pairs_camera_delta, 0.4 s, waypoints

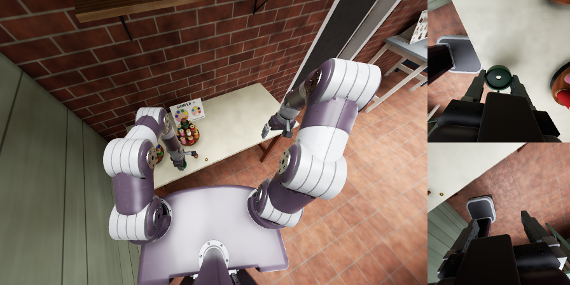R 296 -38 734, 0 51 86, 100 -8 5, 94. L -198 136 938, 0 50 87, 5 -86 50, 55. Base. Camera 1745, 0 -51 -86

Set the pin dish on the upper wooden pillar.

R: position x=+0 y=+0 z=+0 rotation rx=+0.0 ry=+0.0 rz=+0.0 | L: position x=-30 y=-49 z=-58 rotation rx=-0.3 ry=+0.0 rz=-0.1 grip=-11 | base forward=+0 left=+0 turn_left=+0.0
